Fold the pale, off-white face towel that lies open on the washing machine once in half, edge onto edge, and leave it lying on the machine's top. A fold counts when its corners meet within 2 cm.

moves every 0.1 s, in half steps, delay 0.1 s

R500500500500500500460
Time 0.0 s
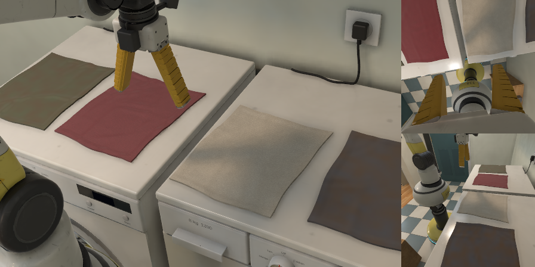C538 R465653474500600500587500450111e402560387

R503510501500486500460
R504526500500462500460
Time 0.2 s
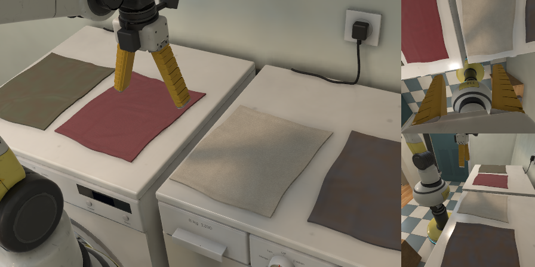C538 R465653474500600500587500451111e402560387

R505542501500448500500
R508552502500444500500
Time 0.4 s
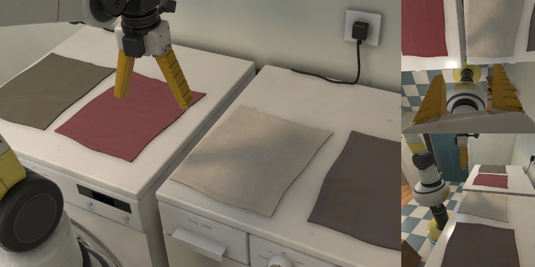C538 R466658474500600500596500472102e404559390

R510558501500442500460
R508564502500444500460
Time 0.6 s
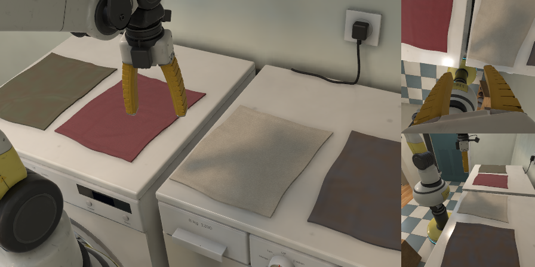C538 R467665474500600500600500494071e406559393

R505566501499444498465
R507566500499444498500
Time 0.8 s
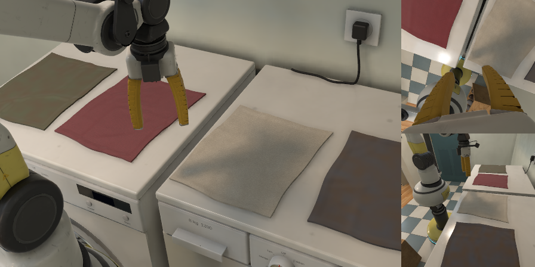C538 R468672474500600500599500515050e410558398

R507564500500444500500
R505564501500444500500
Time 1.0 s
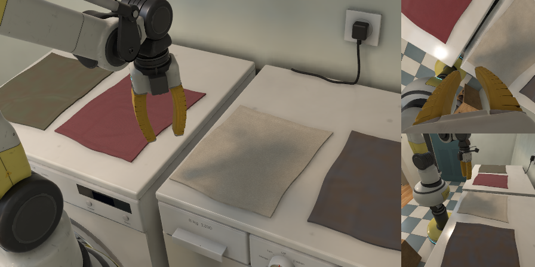C538 R469679474500600500594500535037e414557403

R503558501500442500500
R503550501500444500500
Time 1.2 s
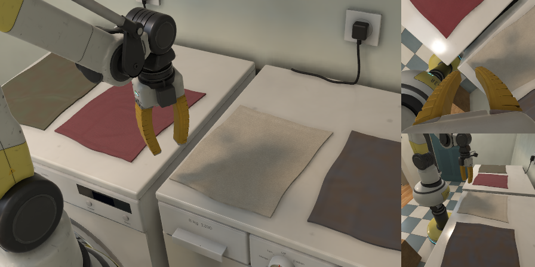C538 R469685474500600500586500550037e416557406

R502538499500444500500
R500528500500444500500
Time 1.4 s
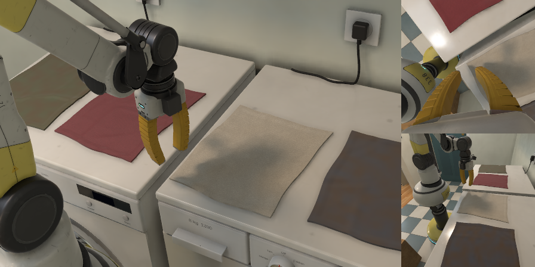C538 R469690474500600500574500568037e420558411

R500518500500460500500
R500510500500482500500
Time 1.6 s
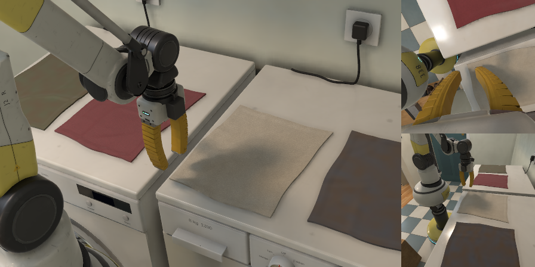C538 R469693474500600500559500581037e422558414

R500504500
hold
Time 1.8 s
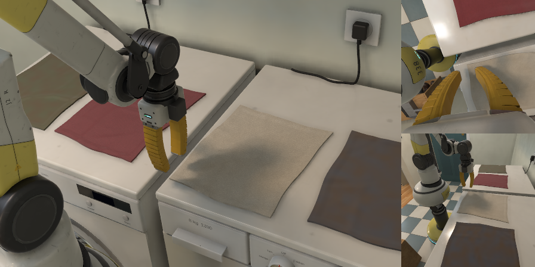C538 R469694474500600500555500583037e423558415

hold
R500524500
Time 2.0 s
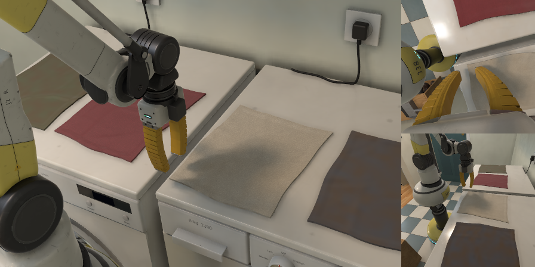C538 R469694474500600500555500583037e423558415

R500546500
R501550502
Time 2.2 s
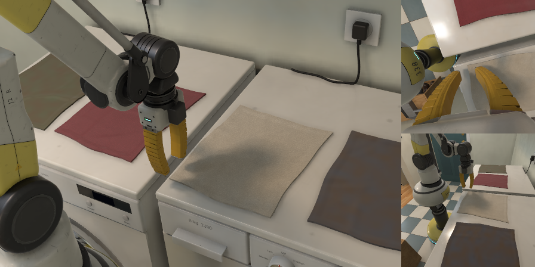C538 R469697474500600501555499583037e424558417

R500542500
R497532499
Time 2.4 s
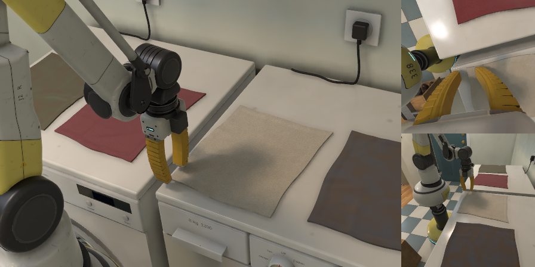C538 R469702474500600501556499583037e429560422

R500524500498498501500
R500512500
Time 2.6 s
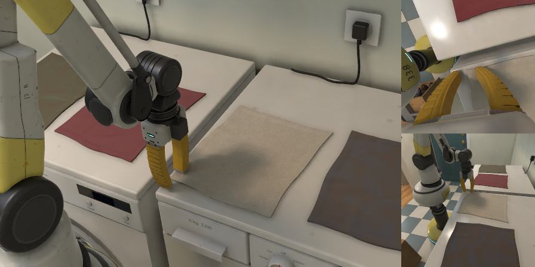C538 R469706474500600500555500583037e432561426

hold
hold
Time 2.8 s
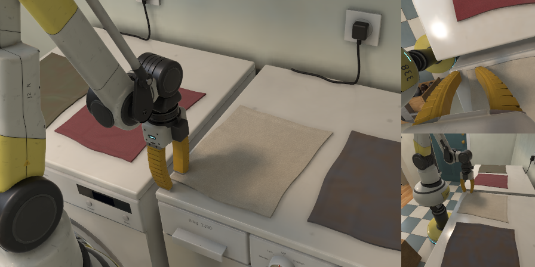C538 R469706474500600500555500584037e433562428

hold
R502502503500500500487
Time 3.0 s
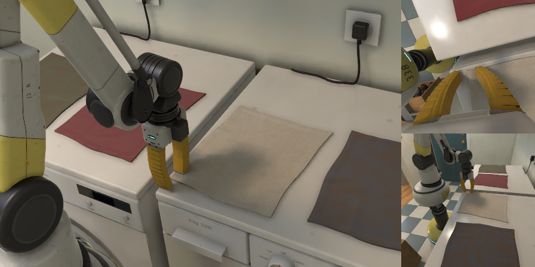C538 R469706474500600500555500584037e433562428

R504504507500500500475
R506504510
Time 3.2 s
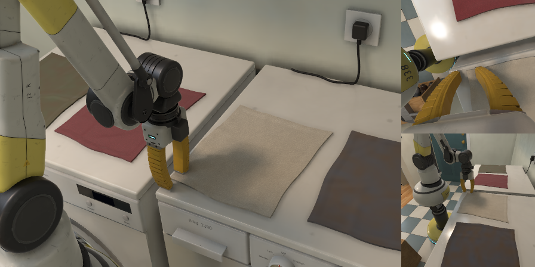C538 R470706475500600500555500584035e433562428

R507502512498500501464
R508502509
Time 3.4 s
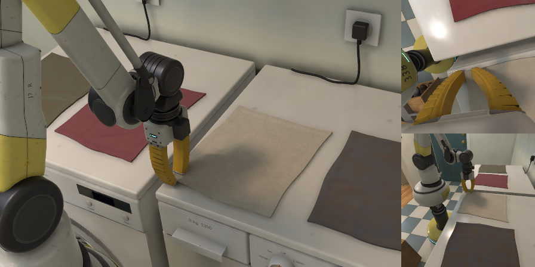C538 R470707476500600500555500584006e434562429

R508500509
R505500509
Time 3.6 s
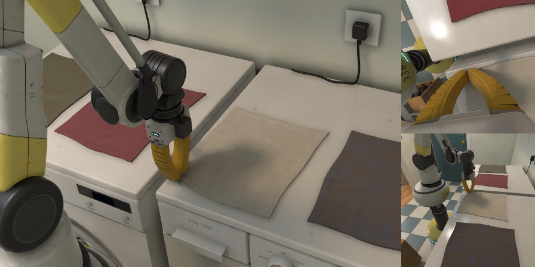C538 R471707477500600500555500584000e434563430

R503498505
R502480503
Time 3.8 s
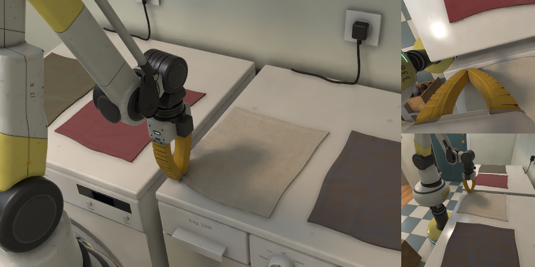C538 R471706478500600500555501584000e435563430

R505458509
R513444523
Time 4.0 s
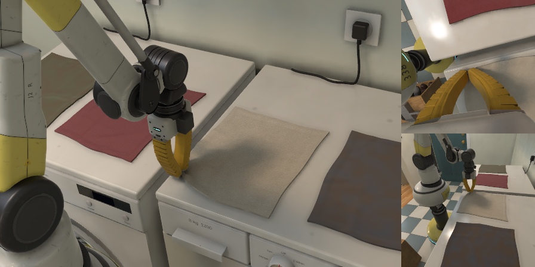C538 R472702479500600500555501584000e432561426

R523440535
R532444548
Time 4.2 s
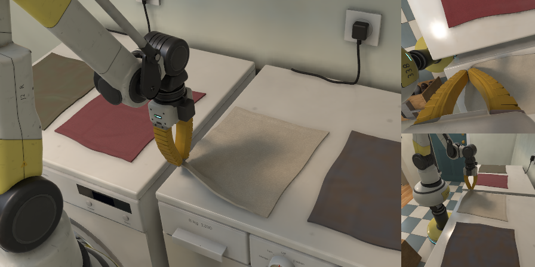C538 R474695482500600499555501584000e429560423

R536450555
R541460564
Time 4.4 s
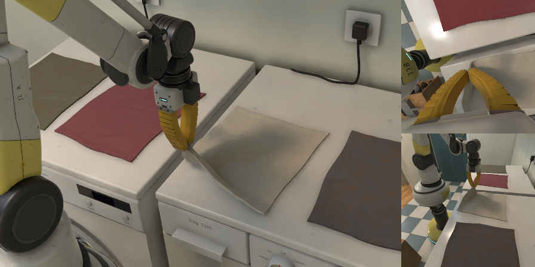C538 R477691486499600499555501584000e429560423

R541468564
R537478557
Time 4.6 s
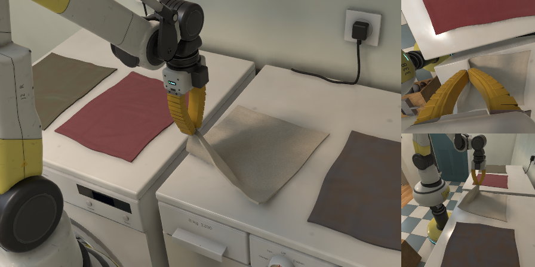C538 R482686495499600499555501584000e431561426

R532486548
R518494527
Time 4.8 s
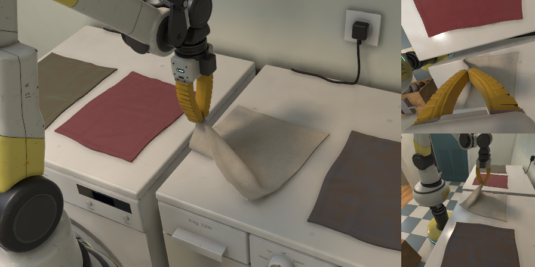C538 R485685499499600499555501584000e432562428

hold
hold
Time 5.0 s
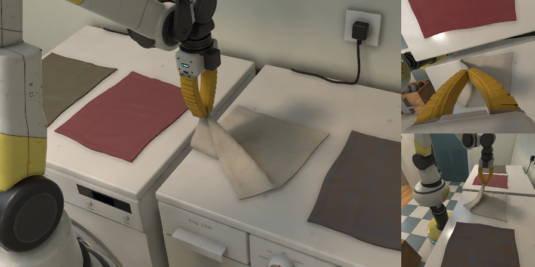C538 R487684501499600499555501584000e433562430

R500500500502500499500
hold
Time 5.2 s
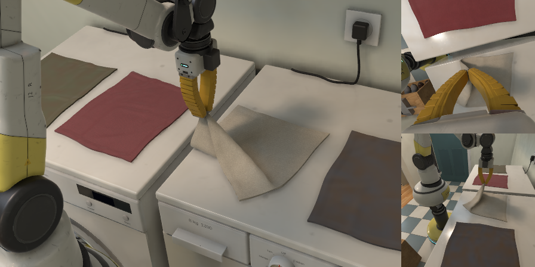C538 R487684501500600500555500584000e433562429

hold
hold
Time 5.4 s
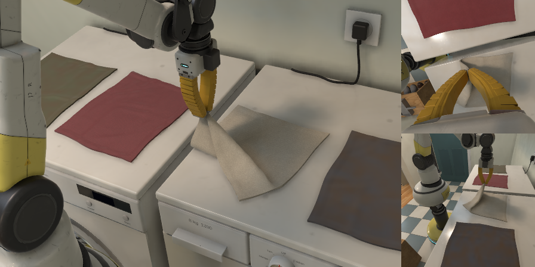C538 R487684501500600500555500584000e433562429

hold
hold
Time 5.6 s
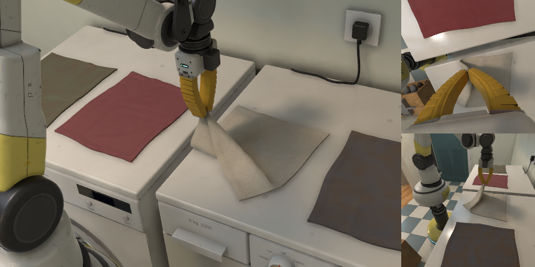C538 R487684501500600500555500584000e433562429

hold
hold
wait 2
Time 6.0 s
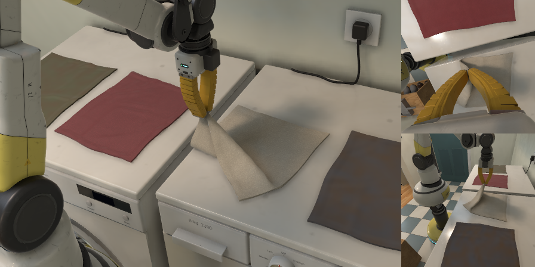C538 R487684501500600500555500584000e433562429

hold
hold
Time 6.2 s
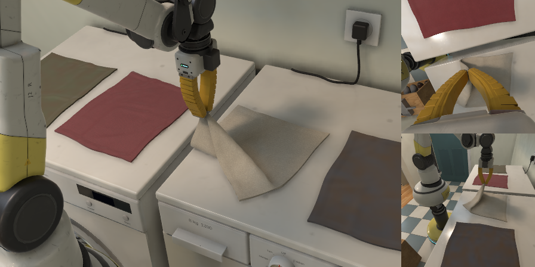C538 R487684501500600500555500584000e433562429

hold
hold
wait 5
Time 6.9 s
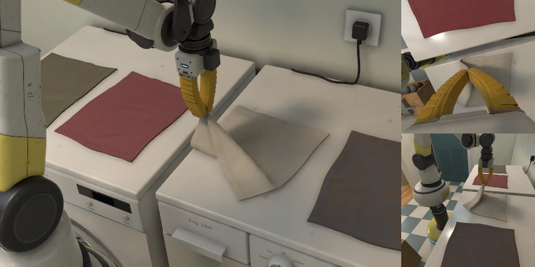C538 R487684501500600500555500584000e433562429

hold
hold
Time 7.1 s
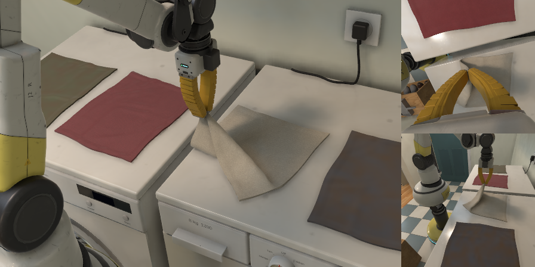C538 R487684501500600500555500584000e433562429

hold
hold
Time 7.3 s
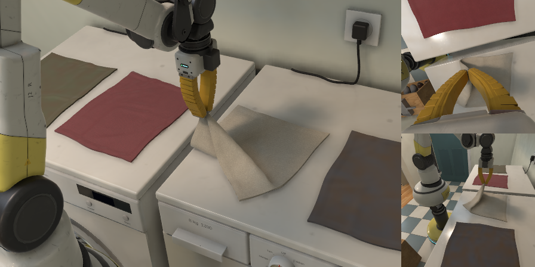C538 R487684501500600500555500584000e433562429

hold
hold
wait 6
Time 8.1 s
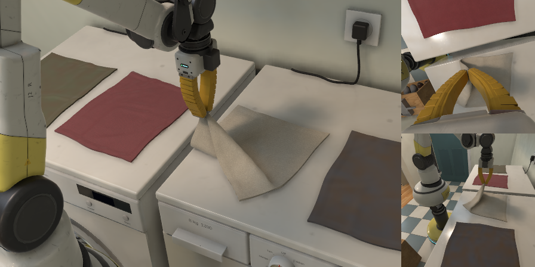C538 R487684501500600500555500584000e433562429

hold
hold
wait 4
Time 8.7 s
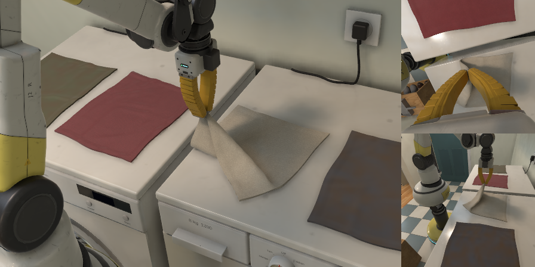C538 R487684501500600500555500584000e433562429

hold
hold
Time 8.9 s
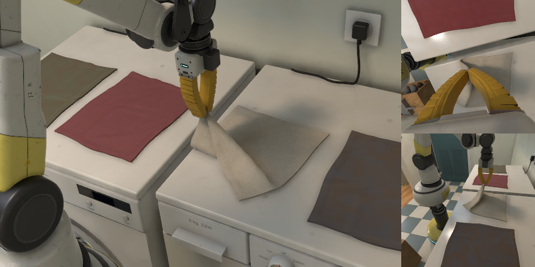C538 R487684501500600500555500584000e433562429

hold
hold
hold
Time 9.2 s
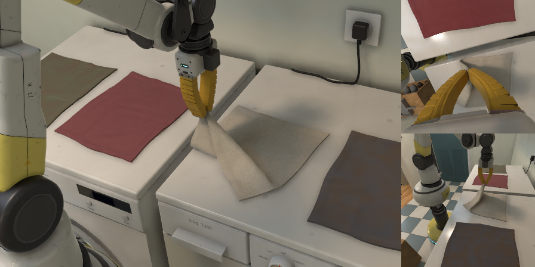C538 R487684501500600500555500584000e433562429

hold
hold
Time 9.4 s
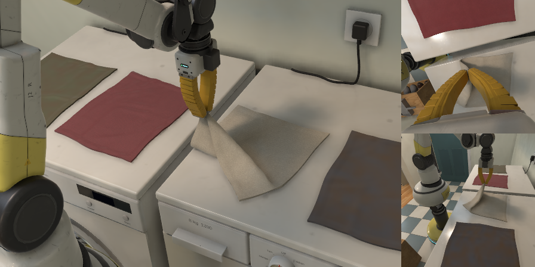C538 R487684501500600500555500584000e433562429

hold
hold
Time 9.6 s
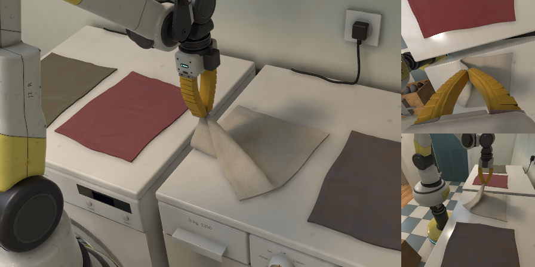C538 R487684501500600500555500584000e433562429

hold
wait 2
R516498523
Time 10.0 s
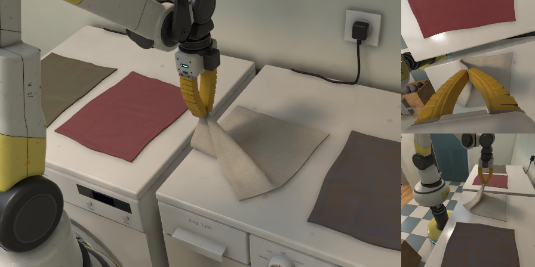C538 R487684501500600500555500584000e433562429

R530498548
R541504567
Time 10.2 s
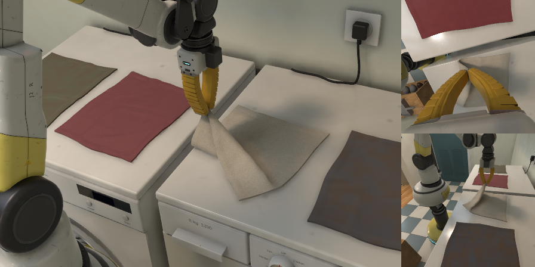C538 R490684506500600500555500584000e436564433

R543508572
R544518574
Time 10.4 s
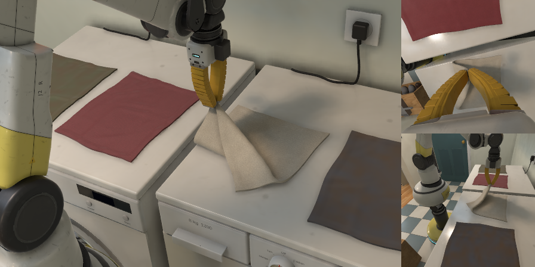C538 R495685514500600500555501584000e440567439

R544530574
R542542570
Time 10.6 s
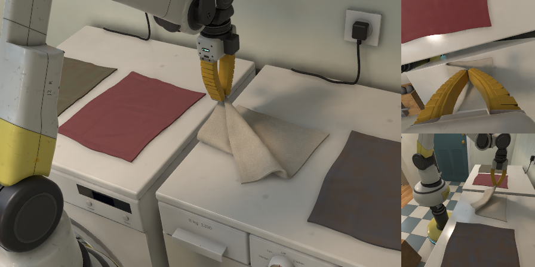C538 R498687520499600499555501584000e442569442

R537552560
R527556547
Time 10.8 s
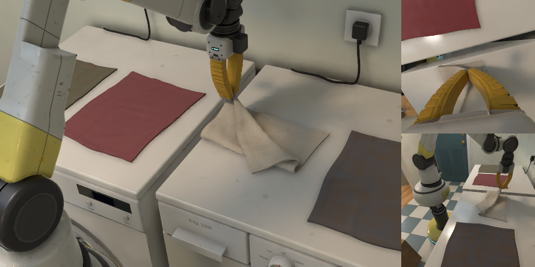C538 R503692527499600499555501584000e447575449

R519554533
R512544521
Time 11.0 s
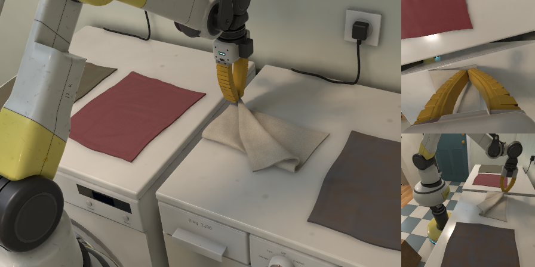C538 R506700533500600499555501584000e452582457

R507532512
R502518503
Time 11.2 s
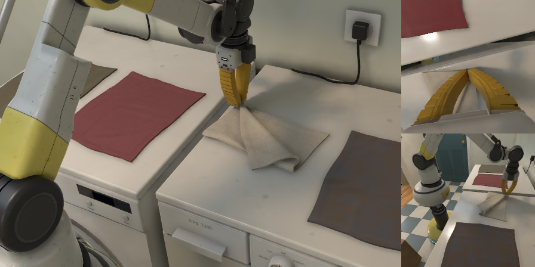C538 R507703534500600500555500584000e453584459

hold
hold
